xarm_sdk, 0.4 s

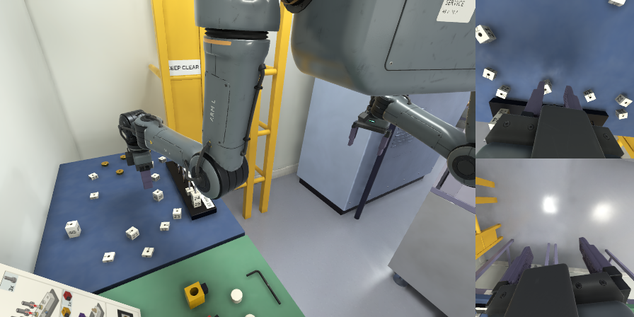R 300 -341 160, 0 0 -100, -87 -50 0, 94. L 389 451 72, 0 -1 -100, 99 17 0, 40. Base. Camera -308 348 538, 83 -26 -50, -28 -96 3
right.set_servo_cartesian([300.1, -340.7, 160.1, -179.9, 0.0, -60.0])
right.set_gripper_position(850)
left.set_servo_cartesian([388.8, 450.7, 72.4, 179.9, 0.4, 99.8])
left.set_gripper_position(361)
base.move(0.0, 0.0, 0.0)

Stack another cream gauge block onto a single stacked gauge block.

right.set_servo_cartesian([300.1, -340.5, 160.0, -179.9, 0.0, -60.0])
left.set_servo_cartesian([413.2, 545.6, 69.2, 180.1, -0.1, 99.0])
base.move(0.0, 0.1, 0.0)
